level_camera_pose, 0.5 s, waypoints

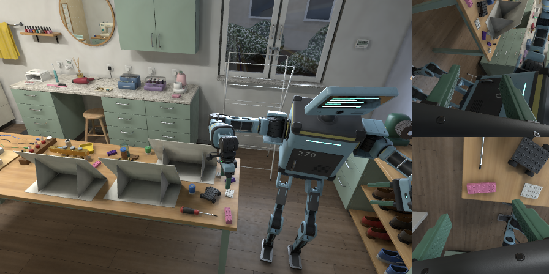R 119 795 919, 0 100 0, -19 0 98, 85. L 678 671 716, -67 50 55, -15 -81 56, 56. Base. Camera 1057, 2 52 86, 100 -3 0
R530699480500600500481500598085 L670668429433550555485419556056 B500500500

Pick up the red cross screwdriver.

R512713481500600500500500600079
